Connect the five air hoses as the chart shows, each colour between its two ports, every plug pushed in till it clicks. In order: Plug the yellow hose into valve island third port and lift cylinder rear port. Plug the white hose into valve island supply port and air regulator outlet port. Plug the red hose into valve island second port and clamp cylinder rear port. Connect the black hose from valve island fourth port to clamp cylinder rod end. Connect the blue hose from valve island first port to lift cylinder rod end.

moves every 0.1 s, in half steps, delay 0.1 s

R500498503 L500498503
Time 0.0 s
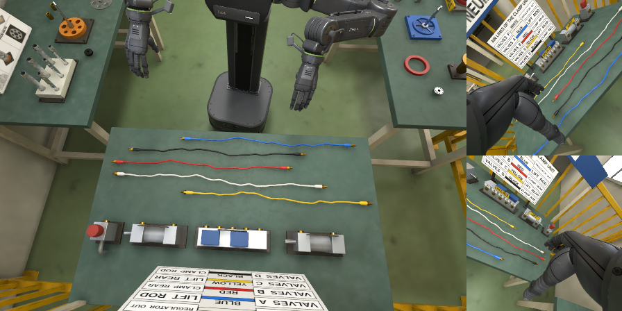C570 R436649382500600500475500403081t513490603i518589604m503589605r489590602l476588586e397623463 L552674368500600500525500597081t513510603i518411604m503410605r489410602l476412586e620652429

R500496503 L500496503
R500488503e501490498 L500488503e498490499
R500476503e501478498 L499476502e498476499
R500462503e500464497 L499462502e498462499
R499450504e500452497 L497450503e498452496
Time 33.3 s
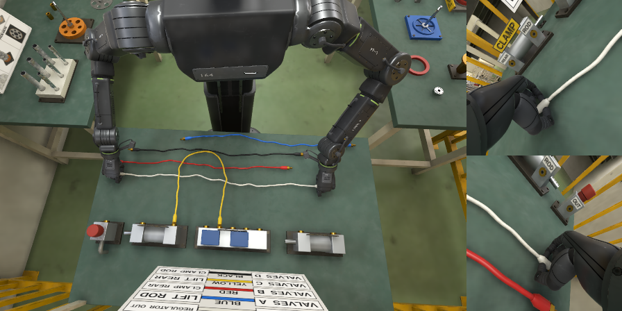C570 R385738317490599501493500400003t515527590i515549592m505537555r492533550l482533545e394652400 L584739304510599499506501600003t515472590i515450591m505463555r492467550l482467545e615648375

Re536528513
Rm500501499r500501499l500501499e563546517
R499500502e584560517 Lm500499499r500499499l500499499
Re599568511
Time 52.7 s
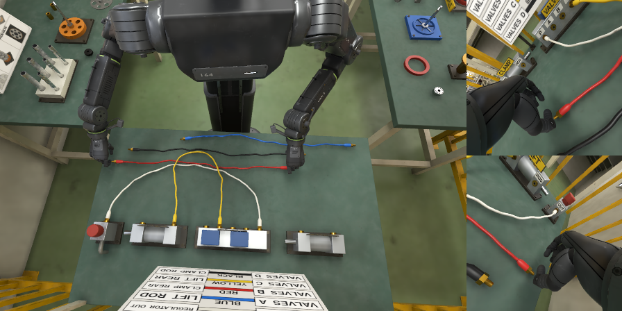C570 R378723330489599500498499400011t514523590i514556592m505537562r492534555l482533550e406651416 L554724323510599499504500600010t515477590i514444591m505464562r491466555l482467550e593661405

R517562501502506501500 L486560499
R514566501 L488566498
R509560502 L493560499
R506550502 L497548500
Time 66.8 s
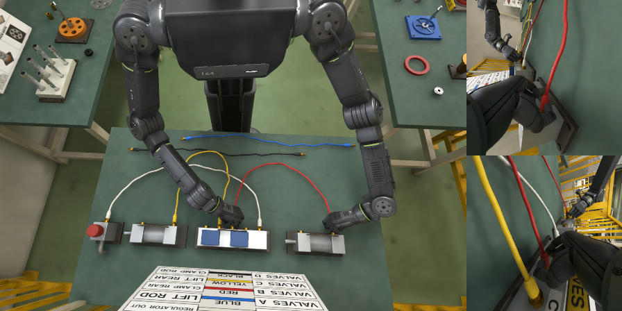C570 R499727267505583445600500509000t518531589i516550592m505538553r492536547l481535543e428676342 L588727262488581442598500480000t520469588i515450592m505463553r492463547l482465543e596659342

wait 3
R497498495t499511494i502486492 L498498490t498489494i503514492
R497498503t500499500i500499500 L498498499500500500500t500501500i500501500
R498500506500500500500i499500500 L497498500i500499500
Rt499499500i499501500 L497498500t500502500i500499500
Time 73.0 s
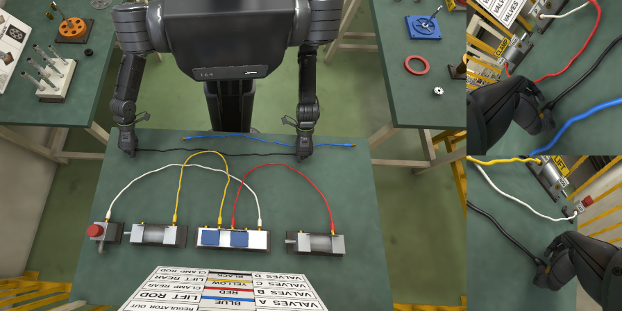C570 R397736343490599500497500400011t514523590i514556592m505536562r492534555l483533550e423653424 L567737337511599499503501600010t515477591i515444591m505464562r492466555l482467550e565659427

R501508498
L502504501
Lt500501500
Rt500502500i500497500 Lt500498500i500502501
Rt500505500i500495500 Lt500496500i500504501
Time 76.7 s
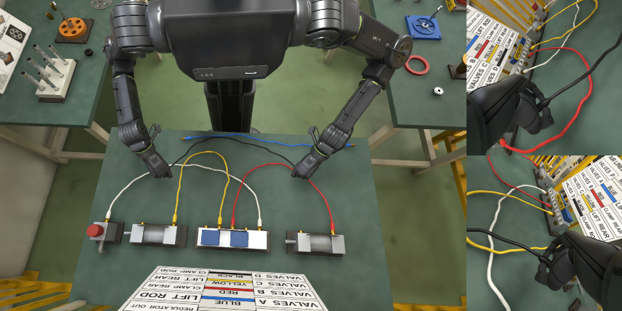C570 R440714310491599488574499433004t514528590i515550591m506538552r492535547l482535542e404663397 L562720311507599487583501556003t515472590i516450591m506462553r492464547l482465543e617642380

R592506459497452500500 L493492448498546499500
R594510460497450500500 L491494447498546499500t501493497i500506497
R594512460498450499500 L490498446497546500500t501493497
R594514460500450500500 L489502447497546500500
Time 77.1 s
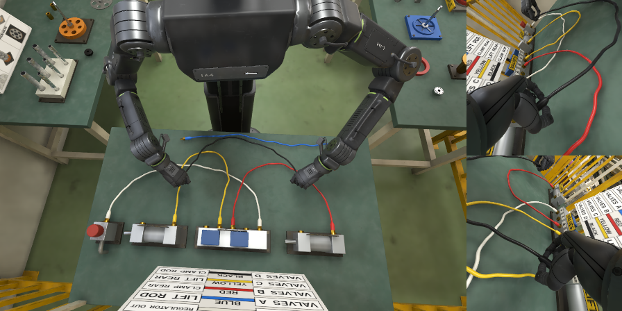C570 R453715304493599486588499452004t514528590i515550591m506538552r492535547l482535542e404668386 L561719303505599485593500536000t515470589i516453590m506462553r492464547l482465543e617643372

R593516462497452500500e537534404 L489506450497546500500t501493497
R593522462497452500500e544532407 L489512453498546499500
R588528461497452500500e550528409 L491518454498546499500
R575532461498460499500 L491524454498538499500
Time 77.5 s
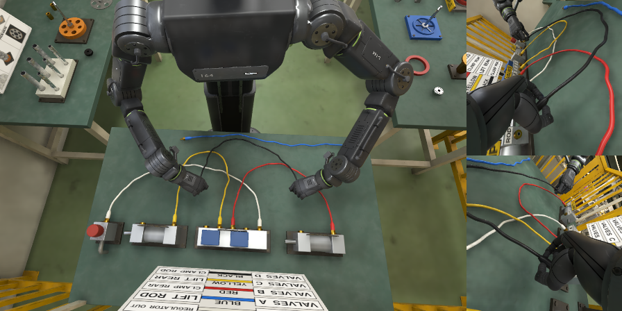C570 R468718297496599483597500477004t514528590i515550591m506538552r492535547l482535542e409673370 L560720295501599483599501512000t515469590i516453590m506462553r492464547l482465543e613649363

R554534462 L494528457
R532528470500488500500 L494524467
L495514481
R507506495
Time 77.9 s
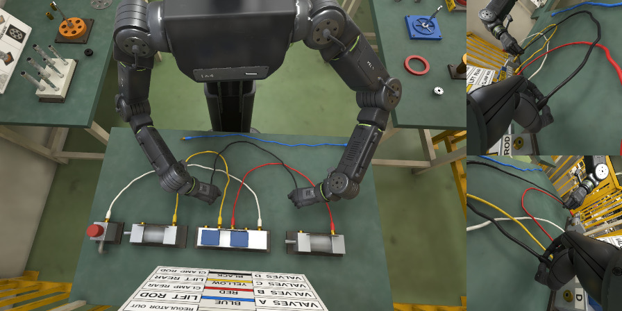C570 R479724290499599483600500495004t514528590i515550591m506538552r492535547l482535542e416676358 L559725287499599483600500495000t516469590i516453590m506462553r492464547l482465543e606655355

Lt500496499i501504499l500500499
hold
hold
Lt500495498i501505498
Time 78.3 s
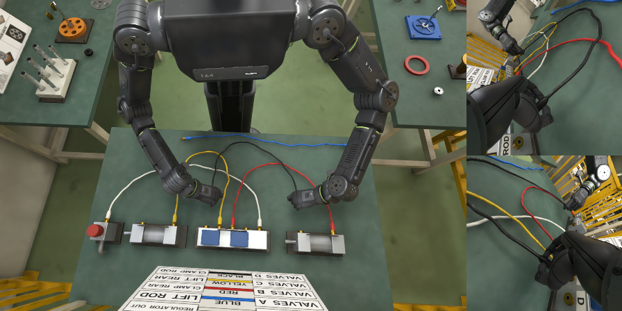C570 R480724290499598483600500495004t514528590i515550591m506538552r492535547l482535542e417676358 L558725287499598483600500495000t515469590i516453591m506462553r492464547l482465543e606655354

hold
R497498503 L499498504
R496498505 L498498506
hold
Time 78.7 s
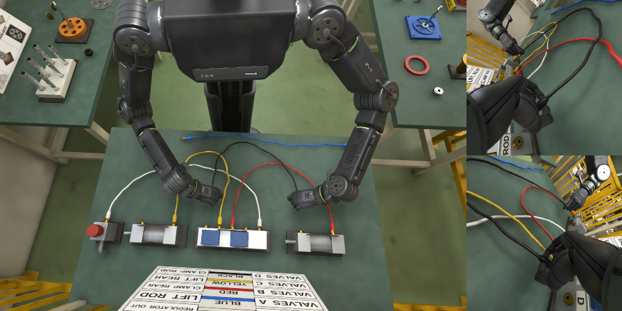C570 R480724290499598483600500495004t514528590i515550591m506538552r492535547l482535542e417676358 L558725287499598483600500495000t515469590i516453591m506462553r492464547l482465542e606655355

Rt502508497i501492496r500501500
hold
hold
R491506480501500498500 L503508477494500501500
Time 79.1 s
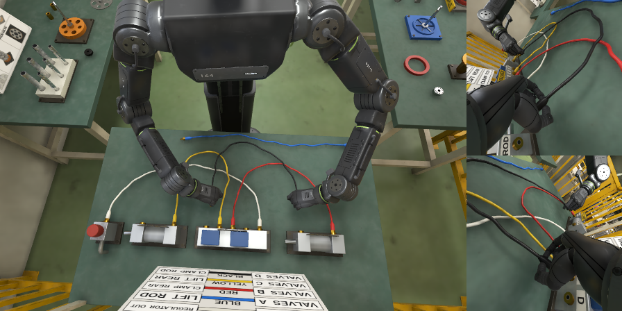C570 R479724290499598483600500495004t515528590i515549591m506538552r492536547l482535542e416676358 L558725287499598483600500495000t515469590i516453591m506462553r492464547l482465542e606655355

R484512459504502498500 L505518453492500501500
R478518441 L507526434489500501500
R478518438504502498500 L507530428487500500500t501493497i501506497
R481514444503502500500 L504524434t501492497
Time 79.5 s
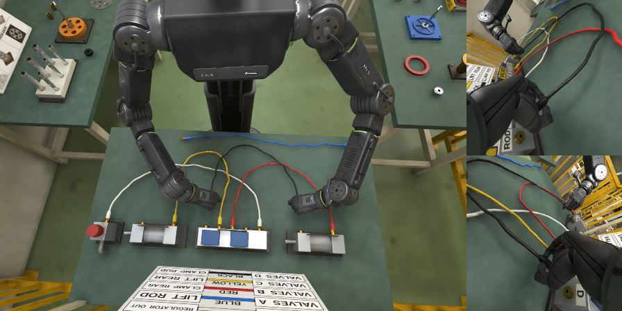C570 R478726285499599484600500494004t515528590i515549591m506538552r492536547l482535542e417676354 L559728281498598479600501495000t515469590i516453591m506462553r492464547l482465542e603657351

R486510453 L501516444491500498500t501492496i501507496
R492504462 L500508459i500507496
R495500471 L498502470t500493496i500507496
R499498476 L499498476t499494497i500505497
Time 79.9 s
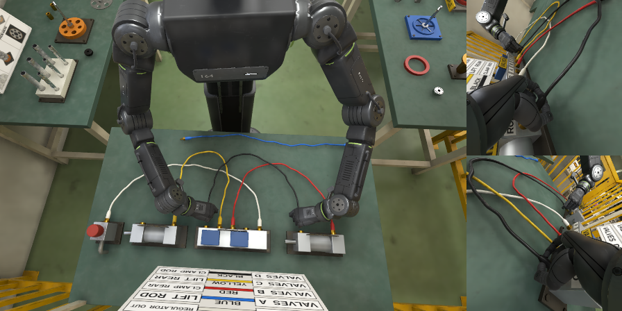C570 R475728276500599486600500493004t515528590i515549591m506538552r492536547l482535542e419675347 L560731271498597475600500495000t517466590i517456590m506462552r492464547l482465542e597660344

R501498480 L499498482t499496498i501504498
L499498489t499495498
R498498493 L499498492t499494497i500505497
hold
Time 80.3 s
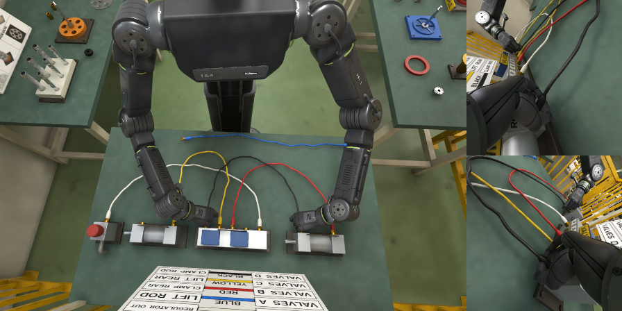C570 R475728273499599486600500494004t516528591i515549591m506538552r492536547l482535542e421675344 L560731268499597474600500495000t516466590i517457591m506462552r492464547l482465542e595660342

hold
Li501505497
Lt500493496i501506497
R497498500 L498498499500500500500
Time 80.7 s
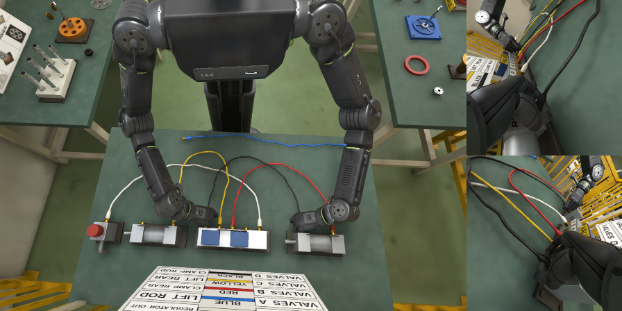C570 R475728273499599486600500494004t517528590i515549591m506538552r492536547l482535542e421675344 L560731267499597474600500495000t516466590i516457591m506462552r492464547l482465542e594660341

R498498509 Lt500492496i501507497
R500500513498500499500
R504504511493500499500 Li501507496
R505506504492500501500 Lt500491495i499507495
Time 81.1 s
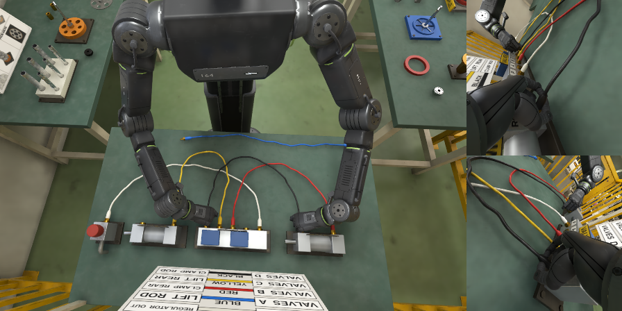C570 R475728274500599484600499493004t516528591i515549591m506538552r492536547l482535542e420675345 L560731267499596474600500495000t516465591i518458592m506462552r492464547l482465542e595660341

R504506498
R502502491
R501500486
R500498487498500499500
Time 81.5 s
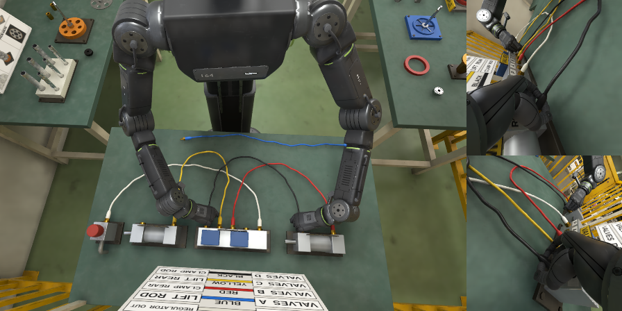C570 R476729273499598482600500493004t516528591i515549591m506538552r492536547l482535542e421675345 L560731267499596474600500495000t516465591i516458591m506462552r492464547l482465542e595660341

R499498492
hold
hold
hold
R498496496t498508496
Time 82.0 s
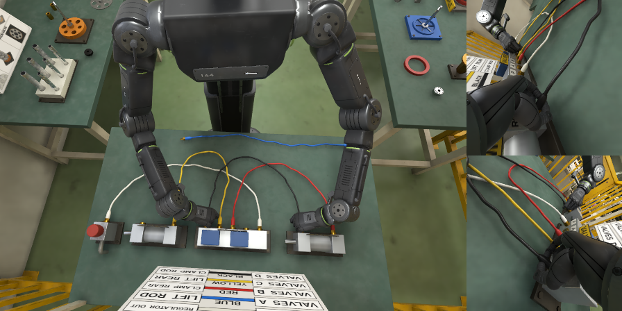C570 R476729272500598481600499494004t517528591i515549591m506538552r492536547l482535542e421675345 L560731267499597474600500495000t516465591i516458591m506462552r492464547l482465542e595660341

R498494496
R499492494
R499494492
R499494492
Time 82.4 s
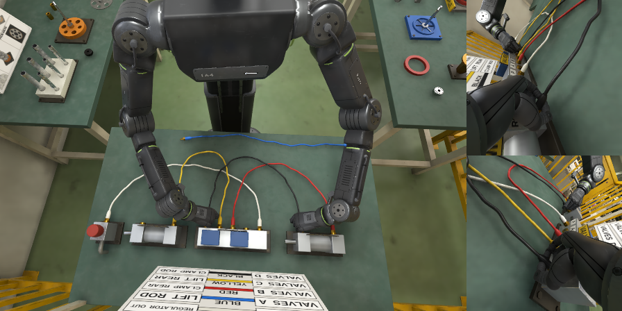C570 R476729272499598481600499494004t516528590i515549591m506538552r492536547l482535542e421675344 L560731267499597474600500495000t516465591i516458591m506462552r492464547l482465542e595660341

hold
hold
hold
R498496496492500501500t500514492i503487492m500499501r500500501l500499501
R498496496482500501500t501522486i505481486
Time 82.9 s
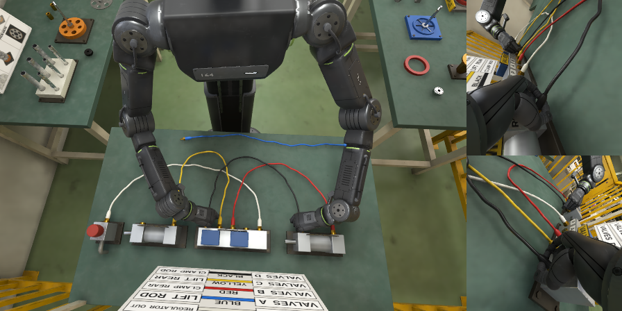C570 R476729272499598481600499494004t516528590i515549591m506538552r492536547l482535542e421675344 L560731267499597474600500495000t516465591i516458591m506462552r492464547l482465542e594660341

R497496495473498501500t501523484i505479484l500500501
R495496493466494501500t501523484r500500499
R496496492462490503500t501523485i505478484
R495496491459488500500
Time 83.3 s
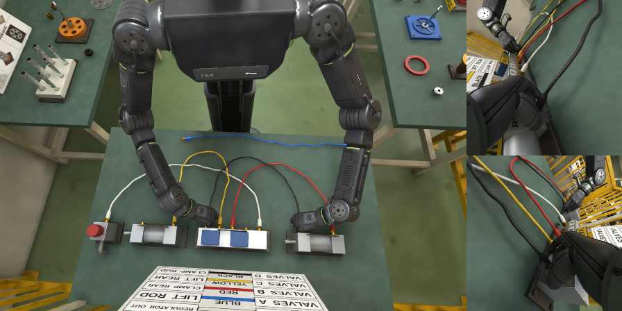C570 R476728271499594467600499496001t516530589i515549591m506537553r492536548l482535543e419676349 L560731267499596474600500495000t516465591i516458591m506462552r492464547l482465542e595660341

R496496489457488499500t501522486
R496496486457488499500
R495496483464488500500e492500517
R495494481474490500500
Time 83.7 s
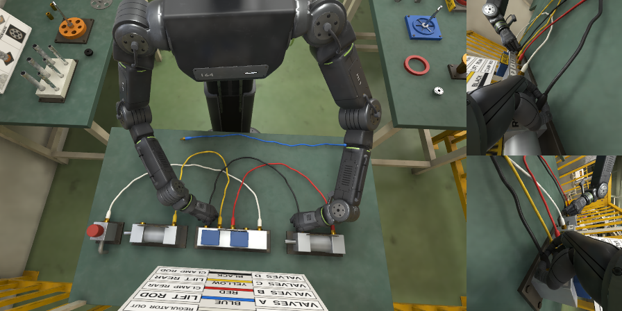C570 R476728270502586449600499502001t516530589i516549591m506537553r492536547l482535543e417676353 L560731267499596474600500495000t516465591i516458591m506462552r492464547l482465542e594660341

R496494479487492500500 Lt500492496i501506496
R496494479500494500500t501521487i505477482m500501499 Lt500494497i501505497
R497496482506496499500 Lt500493496
R496496479506498499500 Lt500492496i500507496
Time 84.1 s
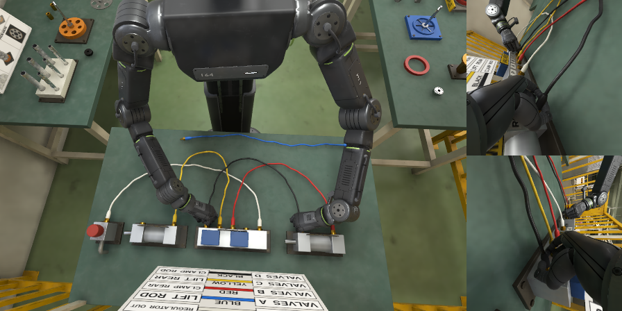C570 R475728268505581442600500507001t517530589i516549592m506537553r492536547l482535543e416675353 L560731267499596474600500495000t515465591i517457591m506462552r492464547l482465542e594660341

Lt500493496i500506496
hold
R497496485500500500500 Li498505497
Li497504497
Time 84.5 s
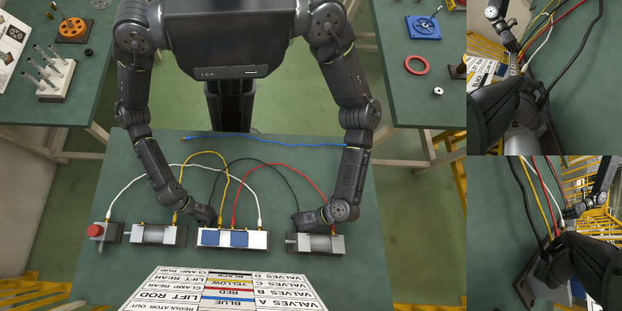C570 R475728268505583444600499509001t518531588i516550592m506538552r492536547l482535543e416675351 L560731267499597474600500495000t515465591i520459591m506462552r492464547l482465542e594660341

hold
hold
R496498492t499511495i502487493 L503494518
R496498499498500499500t499500500i500499500 L507486542
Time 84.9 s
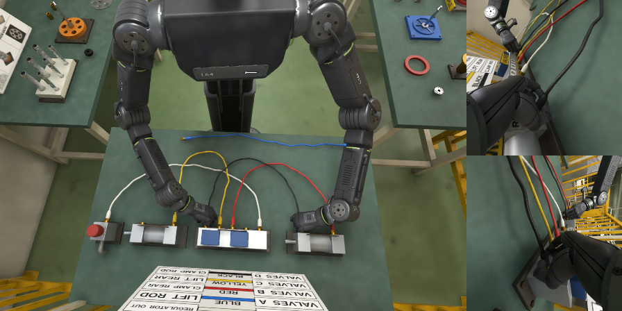C570 R475728268505583444600500509001t518531588i516550592m506538552r492536547l482535543e416675351 L560731267499597474600500495000t515465591i518458592m506462552r492464547l482465542e594660341

R497498500t500499500i499500500 L517476568
Rt499498500i499501500 L523470586502498501500i500506496
Rt500498500i500501499 L526470588502484501500t501492495
R499494504t500497500i500501499 L526472585503470503500t501491495i500508495
